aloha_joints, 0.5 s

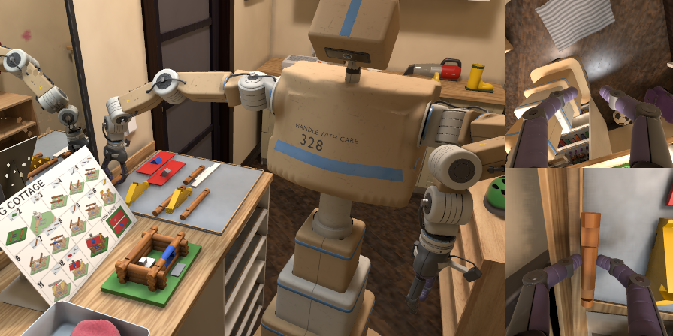R joints 71 87 -120 42 -44 26 -37, 134 -806 48, 2 -16 -99, -15 97 -16, 16, tips 0 -16 145, 0 16 146. L joints 119 39 -119 112 -72 16 -35, 372 289 208, 0 0 -100, 97 -25 0, 29, tips 0 23 146, 0 -22 147. Torso joints 524. Base. Camera 1085 265 841, -78 -40 -48, -47 88 3
[2.083, 0.681, -2.079, 1.946, -1.264, 0.286, -0.614, 0.23, 0.000, 0.023, 0.146, 0.000, -0.022, 0.147, 1.239, 1.512, -2.098, 0.738, -0.760, 0.461, -0.648, 0.12, 0.000, -0.016, 0.145, 0.000, 0.016, 0.146, 0.524, 0.000, 0.000, 0.000]

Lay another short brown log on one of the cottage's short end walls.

[2.083, 0.682, -2.079, 1.947, -1.264, 0.286, -0.615, 0.23, 0.000, 0.023, 0.146, 0.000, -0.022, 0.147, 1.361, 1.575, -2.025, 0.790, -0.922, 0.354, -0.788, 0.01, 0.000, -0.003, 0.139, 0.000, -0.005, 0.137, 0.524, 0.000, 0.000, 0.000]
